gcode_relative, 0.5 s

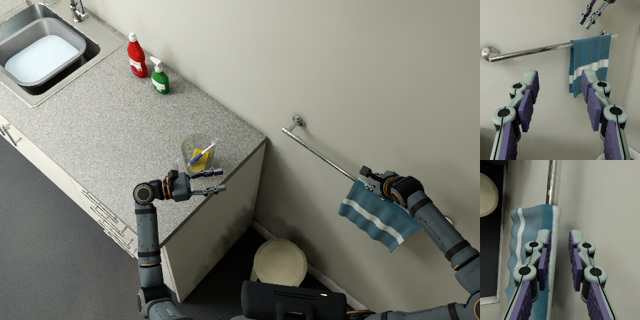R 506 -357 292, 56 1 -83, 68 -57 46, 19. L 559 112 259, 9 -99 9, -100 -9 0, 44. Camera -105 162 1505, 50 -8 -86, -9 -100 5

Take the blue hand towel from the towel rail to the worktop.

T1 G91 G1 X8.2 Y1.1 Z-40.4 A1.7 B1.4 C-4.5 S33.0
